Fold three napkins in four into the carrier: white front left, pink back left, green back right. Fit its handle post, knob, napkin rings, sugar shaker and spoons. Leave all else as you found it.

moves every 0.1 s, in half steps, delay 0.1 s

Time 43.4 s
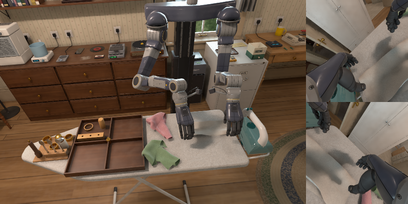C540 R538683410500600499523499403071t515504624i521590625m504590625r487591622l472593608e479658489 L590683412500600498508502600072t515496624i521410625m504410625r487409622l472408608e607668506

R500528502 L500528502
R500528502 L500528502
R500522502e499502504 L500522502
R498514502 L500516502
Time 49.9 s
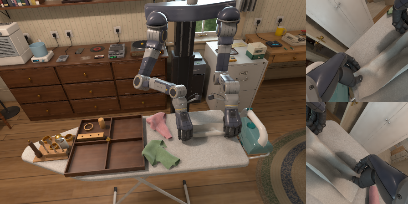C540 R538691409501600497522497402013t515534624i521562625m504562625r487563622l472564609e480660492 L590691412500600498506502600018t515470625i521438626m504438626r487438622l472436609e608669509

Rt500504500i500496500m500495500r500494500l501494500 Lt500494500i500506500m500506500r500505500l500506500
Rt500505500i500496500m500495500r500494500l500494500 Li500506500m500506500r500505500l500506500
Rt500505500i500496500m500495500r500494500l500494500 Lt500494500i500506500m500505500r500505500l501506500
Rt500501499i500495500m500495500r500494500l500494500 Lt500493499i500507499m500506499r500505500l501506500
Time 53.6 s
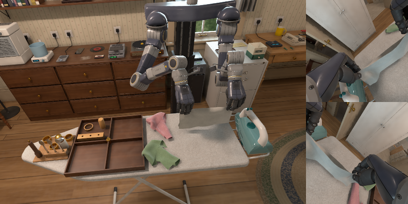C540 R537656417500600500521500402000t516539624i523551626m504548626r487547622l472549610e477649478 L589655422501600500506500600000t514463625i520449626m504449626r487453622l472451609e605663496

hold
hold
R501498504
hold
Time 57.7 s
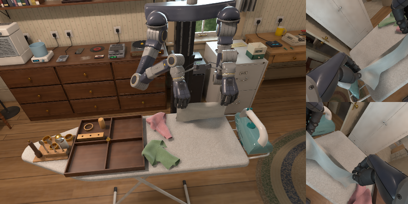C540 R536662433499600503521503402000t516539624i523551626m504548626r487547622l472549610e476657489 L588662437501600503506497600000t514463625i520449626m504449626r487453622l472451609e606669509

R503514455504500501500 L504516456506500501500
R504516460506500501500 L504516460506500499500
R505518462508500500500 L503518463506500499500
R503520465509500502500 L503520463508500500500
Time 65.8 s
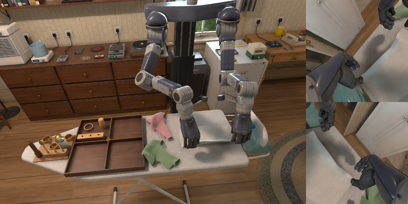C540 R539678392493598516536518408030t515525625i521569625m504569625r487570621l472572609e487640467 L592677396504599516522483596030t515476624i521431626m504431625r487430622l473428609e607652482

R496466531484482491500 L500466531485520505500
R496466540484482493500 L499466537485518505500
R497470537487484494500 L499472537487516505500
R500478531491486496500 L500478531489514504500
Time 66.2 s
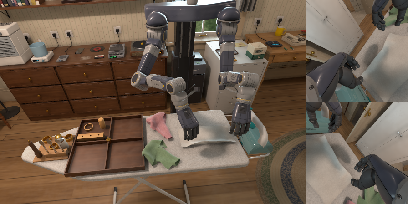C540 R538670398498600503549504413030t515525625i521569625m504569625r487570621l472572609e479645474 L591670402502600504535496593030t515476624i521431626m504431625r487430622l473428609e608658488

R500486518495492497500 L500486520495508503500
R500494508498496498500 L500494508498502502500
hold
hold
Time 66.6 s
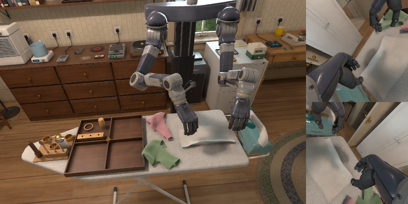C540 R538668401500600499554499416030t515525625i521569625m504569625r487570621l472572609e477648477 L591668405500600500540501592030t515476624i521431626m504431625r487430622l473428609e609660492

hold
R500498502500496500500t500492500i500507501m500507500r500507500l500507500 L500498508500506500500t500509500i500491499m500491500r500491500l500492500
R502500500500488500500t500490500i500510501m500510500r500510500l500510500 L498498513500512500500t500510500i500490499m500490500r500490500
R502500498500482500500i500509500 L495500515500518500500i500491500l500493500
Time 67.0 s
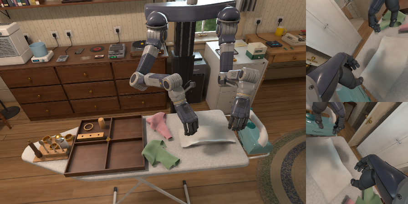C540 R538668401500600499556500417036t515521625i521573626m504573626r487574622l472576609e477648477 L591668406500600500543500590038t515479624i521427625m504426625r487426622l473424609e609660492

R504500497500476500500 L493502518500524500500l500496500
R506502499500474500500 L492502520500526500500
R506502499500474500500 L490500522500526500500
R508500498500474500500 L488502523500526500500
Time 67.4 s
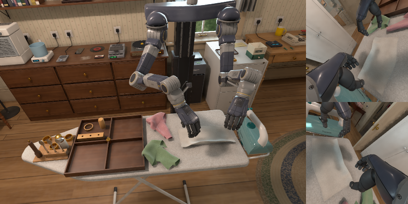C540 R539669400500600500570500429050t515515625i521579625m504579626r487580621l472582609e477646476 L589668410500600500558500581050t515485624i521420626m504421625r487420622l473418609e610661492

R508502498500474500500 L485502519500526500500
R508504498500476500500 L483504520500526500500
R510504498500476498500e503482485 L483504520500526500500
R512504500500474498500e505482483 L483506520502526500500
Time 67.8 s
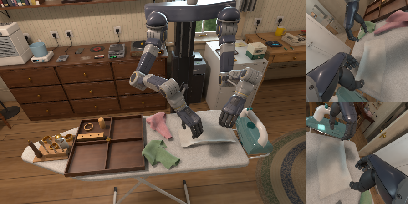C540 R541670399500600500583500444050t515515625i521580625m504579626r487580621l472582609e478644473 L586669414500600499573500568050t515485624i521420626m504421625r487420622l473418609e611661492

R512504500500474500500 L483504520500526500500
R514504499500474500500 L482504520500526502500
R516504499500474500500 L480506520500526502500
R524506499500474500500 L473508520500526500500
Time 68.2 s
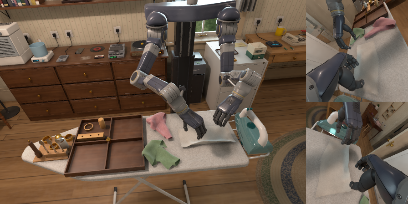C540 R544671399500600500592500462050t515515625i521580625m504579626r487580621l472582609e479641470 L581671417500600500585500552050t515485624i521420626m504421625r487420622l473418609e611661492

R535508501500476500500 L467508521500526500500
R541508502500476500500 L463510520500526500500
R544510504500474500500 L461512518500524500500
R546514505500474500500 L460516516500524500500
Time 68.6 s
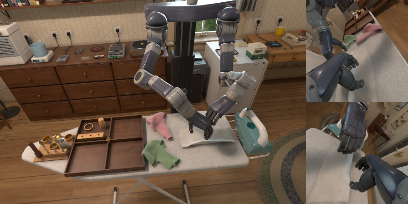C540 R551673398500600500598500480050t515515625i521580625m504579626r487580621l472582609e485637465 L574673421500600500594500534050t515485624i521420626m504421625r487420622l473418609e610660492

R548516505500474500500 L460520514500526500500
R544520506502476500500 L463524509498526500500
R536524509504478501500 L469530506496522499500
R526526507504482501500 L478530504494518499500
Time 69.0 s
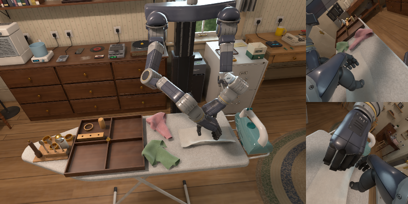C540 R561677399500600502600500500050t515515625i521580625m504579626r487580621l472582609e495634461 L565678423500600499599500515050t515485624i521420626m504421625r487420622l473418609e608660491

R518524507506488501500 L487528505492512500500
R509514504 L493516504494506499500
R503504504500498500500
hold
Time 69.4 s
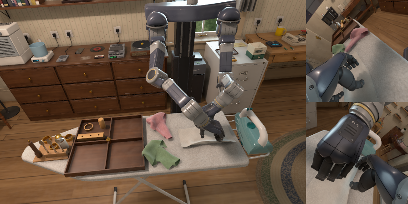C540 R565682400499600505600501507050t515515625i521580625m504579626r487580621l472582609e502632459 L563683423501600495600499507050t515485624i521420626m504421625r487420622l473418609e607661492

hold
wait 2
R498504502 L500504502
R498510502 L500508500502500500500
R501518504 L500514500
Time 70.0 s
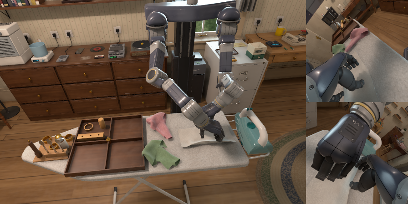C540 R564682400499600505600501508050t515515625i521580625m504579626r487580621l472582609e502632459 L563683423501600494600499507050t515485624i521420626m504421625r487420622l473418609e607661492

R501522504 L500518500
R499522504 L502522500502500500500
R499522504 L502522500
R501524504500500500500 L500520500
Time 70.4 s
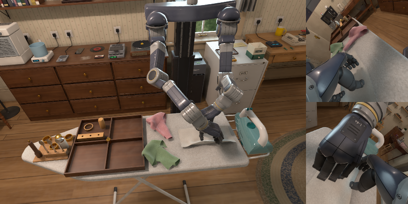C540 R564687400499600505600501508050t515515625i521580625m504579626r487580621l472582609e504633460 L563688423501600496600499507050t515485624i521420626m504421625r487420622l473418609e607661492

R501522504 L500520502
R501518504 L500516502
R500514502 L502512502
L502514502
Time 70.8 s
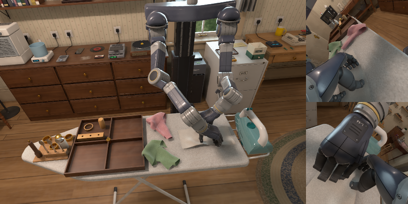C540 R565691400499600505600500508049t515515625i521580625m504578625r487580621l472582609e505634460 L563691422501600496600500507050t515485624i521421625m504421625r487420622l473418609e607661493

R496512503t500500499
hold
Rm499502501
R496512503t499500500
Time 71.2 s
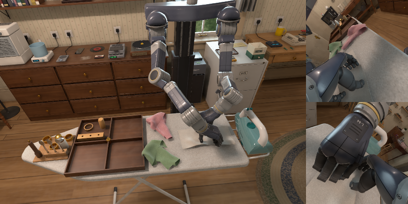C540 R565691400499600505600500508050t515514624i521579625m504578625r487580621l472582609e506633460 L563691422500600496600501507050t515486624i521421625m504421625r487420622l473418609e608661493

Rt499504500i500496500m500498501r500496500l500495500 Lt500495500i500504500m500504500r500504500l500504500
Rt500505501i500495500m500496501r500495500l500494500 Lt500494500i500505500r500505500l500505500
Lm500504500r500505500l500505500
Rt500505500i500496500r500497500 Lm500503500r500503500
Rt501513498i500494499m500497500r500495500l500497500 Lt500495500i500503500m500501500r500504500l500503500
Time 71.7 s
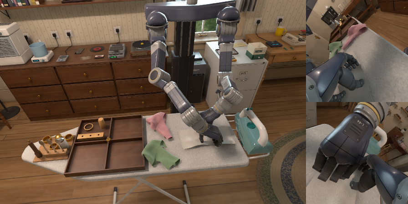C540 R565691400500600505600500508045t515516625i521575625m504577625r487576621l472577609e506634460 L563691422500600496600500507045t515483624i521422625m504424625r487425622l472423609e608661493

Rt502526494i500488498m500493499l500496500 Lt501482497i500510499m500504499l500503500
Rt502529492i500486497m500490498r500495500l501496500 Lt503471492i499516497m500507498
Rt501517495i500491498m500491499r500496500l501496500 Lt503473492i499517497m500507498r500502500l500503500
Rt500501500i500497500m500493500r500495500l500495500 L505512503t501489497i499514498m500506500r500504500l500504500
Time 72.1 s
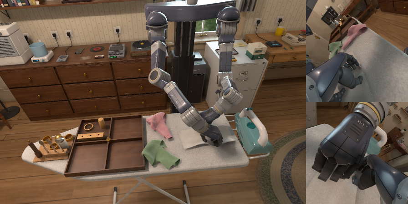C540 R565692400500600505600499508016t517538620i521564624m504574624r487571621l472573609e506634460 L562691422500600496600501507026t516468622i521425625m504429624r487428622l472426609e607661493

Rt499492504i500502501r500495500l500494500 Lt499503502i500506500r500506500l500506500
Rt498490504m500496501r500495500l500495500 Lt498509504i500502501r500506500l500506500
Rt499492503i500503501l500496500 Lt499510504i501501501m500501501r500505500l500505500
Rt499493502r500497500 Lt499508503i501500501r500504500
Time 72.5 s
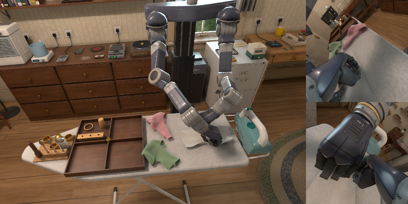C540 R565692400500600505600499508014t516537621i521562624m504570624r487565621l472567609e506634460 L562691422500600496600500507010t516459620i520435624m504434624r487434622l472432609e607661493

Lt500506502i501499501l500502500
Rt499497501 L505510503502500498500t500504502l500502500
Lt500504501i500499501r500501500
Rt499497501m500498501 L503512504
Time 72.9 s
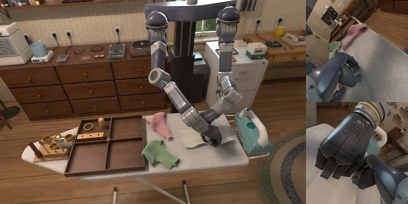C540 R565692400500600505600499508018t516533623i521564624m504569624r487562621l472564609e506634460 L563691422500600496600500507018t516467623i521434624m504434625r487438622l472435609e608661493

Lr500501500
Ri500501501
Rt499497501l500499500 Lt500503501
Rt499496501
Rr500499500
hold
Rt499500500i500499500m500497500
Rt500507498i500496499m500495500
Rt501513496i500492498m500493499l500499500
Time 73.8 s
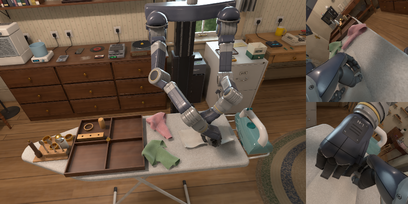C540 R565691400500600505600499508020t516532623i521564625m504568624r487561621l472563609e506634460 L563691422500600496600500507019t516468623i521434625m504434625r487439622l472436609e607661493

Rt501515495i500491497m500493499
Rm500494499r500499500l500498500
Rr500498500
Rt500506498
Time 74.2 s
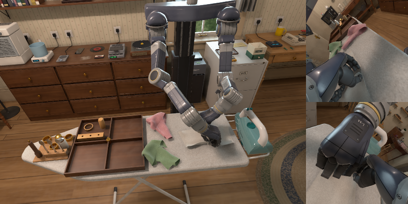C540 R565692400500600505600500508003t517542620i521557623m504564624r487560621l472562609e506634460 L562691422500600496600500507019t516469623i521435625m504435625r487439622l472436609e607661493

Ri499497499m500495500 Ll500501500
Rt500506498i499496499l500499500
Rt500507498r500499500
Rm500495499
Ri500495499m500494499r500498500l501499500
Rt500508497
Rl500498500
R494510501503502504500i500494498m500494499 L504512501498500498500
R494508501r500499500 L504510497494500499500
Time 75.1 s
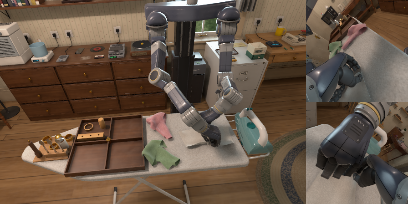C540 R565692400500600505600500508003t516542621i520557624m504563624r487557621l472559609e506634460 L563691422500600496600500507019t516469623i521435625m504435625r487439622l472437609e607661493

R494506501505500503500 L505510493491500498500t499503501
R494504501507500503500t501509497m501494499 L504510489489500498500
Ri500494498 L503508485487500498500
R496502501504500501500l500499500 L505508485485500499500
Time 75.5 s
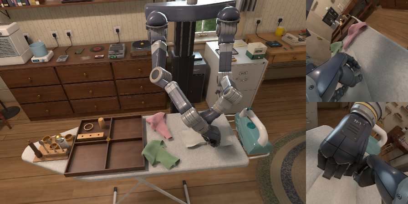C540 R565691400499600508600500508002t517542621i521557624m504562624r487556621l472558609e508632459 L563691420500599489600501507019t517469624i521435625m504435625r487439622l472437609e608662494

R496500501507500503500t500510496i500493498m500494499r500499500 L503508485486500501500r500501500
R496500501507500503500 L503508485488498500500
Rl501499500 L504508487492498500500
R498500502i499492497m500495498r500499500 L504508491494500499500
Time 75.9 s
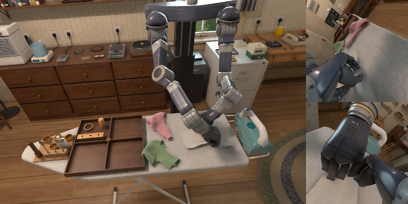C540 R565691400499599512600500508001t517543621i521556624m504560625r487555621l472557609e511629458 L563691417499598480600502507020t516470624i521435625m504435625r487440622l472437609e608663496

R496500503t500511496m500495498r500499500l500499500 L503508495
L502508498
Rr500499500l500499500
Rm500497500
hold
Ri500491497m500497499 L502502500
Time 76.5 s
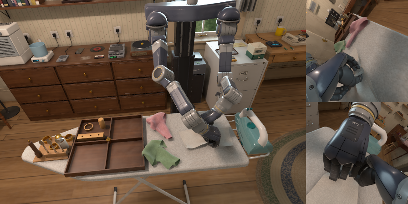C540 R564691400498599512600501508000t516543622i520557624m504557624r487554621l472556609e511629458 L563691416499597478600502507020t516470624i521435625m504435625r487440622l472437609e608663496

Rt501512495r500499500l500499500 L502486502
Rm500497499 L502476502
hold
Lt500503500i500499500m500498500r500492500l500493500
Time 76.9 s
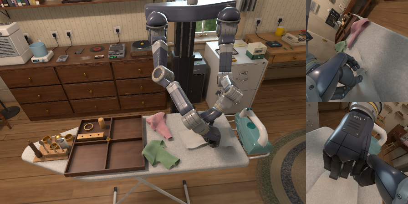C540 R564691400498599512600501508000t516543622i521556624m504556624r487553621l472555609e510629458 L563688416500598478600502507022t515471624i521434625m504435625r487440622l472437609e608663496

hold
L500498502t500502500m500498501
Lr500498500
Rm501497499
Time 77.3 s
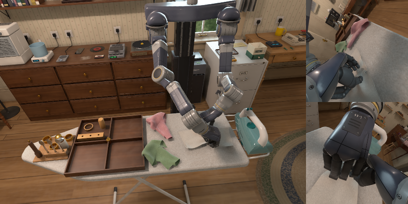C540 R564691400498599512600501508000t516542622i521556624m504556624r487553621l472555609e510629458 L563688416500598478600502507026t515474624i521433625m504432626r487432622l472430609e608663495

Lt500502500i500498500m500498500r500498500l501498500
L500496508502500500500t500510500i500489500m500490500r500490500l501490500
L499492515506500499500t500511500m500489500r500489500
L500492518508500498500r500492500l500492500
L500492518508500500500
L499494515506500501500l500498500
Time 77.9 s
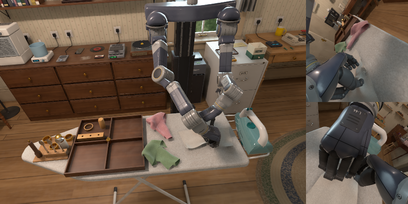C540 R564691400498599512600501508000t517542622i521556624m505556624r487553621l472555609e510629458 L563687418500598481600501507046t515483624i521422625m504422626r487422622l473421609e608663495

L499496506504500499500
hold
hold
L499500504502498500500
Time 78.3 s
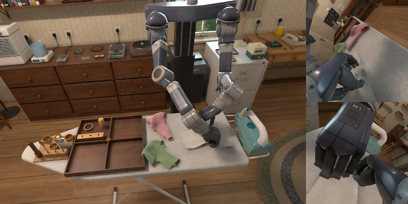C540 R564691400498599512600501508000t517542622i521556624m505556624r487553621l472555609e510629458 L563686420500599485600501507048t515485624i521422625m504421626r487421622l473419609e608662495

L499500506506496501500
L500500508510496500500
L500500508512496500500
L497500507515494501500
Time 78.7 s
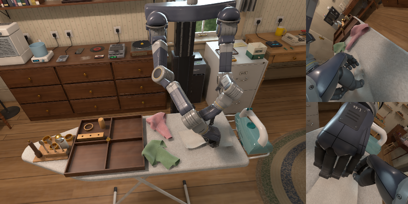C540 R564691400498599512600501508000t517542622i521556624m505556624r487553621l472555609e510629458 L563686421501599489600500509048t515485624i521422625m504421626r487421622l473419609e608662494

L497502507515494501500
L499504506515496501500
L500506508516496501500
L499506506514494499500
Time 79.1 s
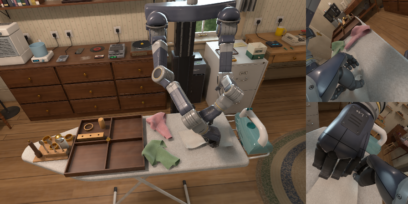C540 R564691400498599512600501508000t517542622i521556624m505556624r487553621l472555609e510629458 L563687423500600500599500513048t515485624i521422625m504421626r487421622l473419609e607661492

L501508504512494500500
L500516502510496500500
L500520500
L500514492496500501500
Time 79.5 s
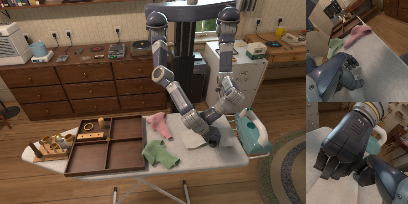C540 R564691400498599512600501508000t517542622i521556624m505556624r487553621l472555609e510629458 L563690424500599511599498517048t515485624i521422625m504421626r487421622l473419609e607659490

L503506485487500498500
L504504487487500498500
L502504491491500498500
L502504498496500499500
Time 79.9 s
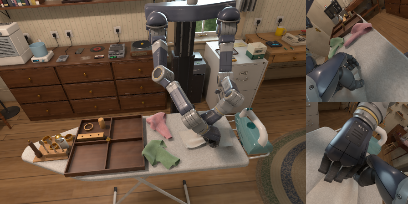C540 R564691400498599512600501508000t517542622i521556624m505556624r487553621l472555609e510629458 L563691421500600505599500517048t515485624i521422625m504422625r487421622l473419609e607660491

hold
hold
L500506500496500499500
L500506500493500497500
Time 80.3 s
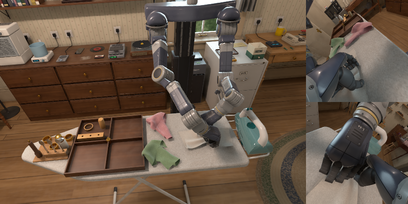C540 R564691400498599512600501508000t517542622i521556624m505556624r487553621l472555609e510629458 L563691420500600503599500517048t515485624i521422625m504422625r487421622l473419609e607660491

L500508500491498498500m500498501
L500510500492498500500
L502508500496500499500m499497501
Lt499499500
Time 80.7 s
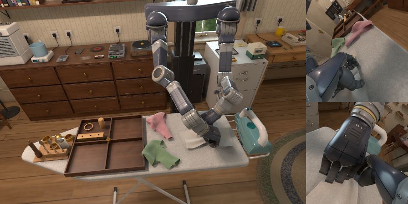C540 R564691400498599512600501508000t517542622i521556624m505556624r487553621l472555609e510629458 L563691420500600497598501517048t516486624i521422625m504423625r487421622l473419609e607661493

hold
hold
Lt499495500i500505500m500504500r500505500l500505500
hold
Lt499495500m500504500r500505500
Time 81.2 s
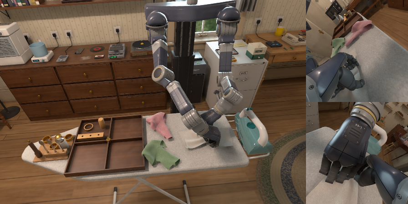C540 R564691400498599512600501508000t517542622i521556624m505556624r487553621l472555609e511629458 L563691420500600496599500517048t516485624i521422625m504422625r487422622l473420609e607661493

Lt499495500i500504500m500503500l500502500
Lt500492499m500501500r500504500l500504500
Lt501479496i499510498m500504499
Lt502468491i499517496m500508498r500504500l500504500
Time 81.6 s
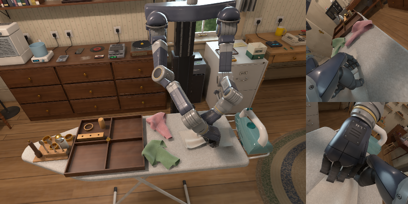C540 R564691400498599512600501508000t517542622i521556624m505556624r487553621l472555609e511629458 L563691419500600496599501517039t515480624i521425625m504427625r487428622l473426609e607661493

Lt502476493i499516497r500503500l500504500
Lt501492498i500510499m500506500r500505500l500505500
Lt499505503i500502501r500506500l500506500
Lt499510504r500506500l500506500
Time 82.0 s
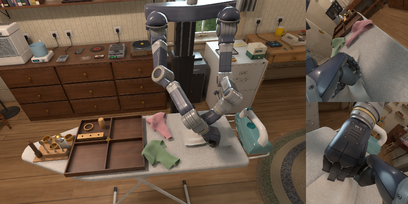C540 R564691400498599512600501508000t517542622i521556624m505556624r487553621l472555609e510629458 L563692419500600496599501517003t517455618i520439623m504434623r487433622l472431609e607661493

Lt499510504i500499501r500505500l500505500
Lt499507503m500501501r500504500l500504500
hold
Lm500502501r500502500
